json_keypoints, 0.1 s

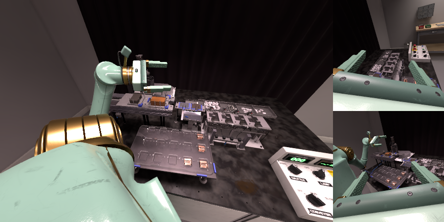R 414 -82 422, -4 100 -7, 100 4 1, 110. L 355 422 439, 91 -41 -7, -40 -82 -41, 110. Camera 127 72 601, 43 65 -63, 83 -55 0
{"right": {"points": [418.6, -201.6, 430.8, 349.4, -84.4, 422.0, 479.3, -79.6, 423.0]}, "left": {"points": [246.4, 471.2, 447.0, 329.1, 368.5, 411.9, 381.6, 474.7, 465.4]}}

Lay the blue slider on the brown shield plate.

{"right": {"points": [419.0, -201.7, 430.4, 349.8, -84.4, 421.6, 479.7, -79.7, 422.6]}, "left": {"points": [247.0, 471.2, 446.6, 329.7, 368.4, 411.4, 382.2, 474.6, 464.9]}}
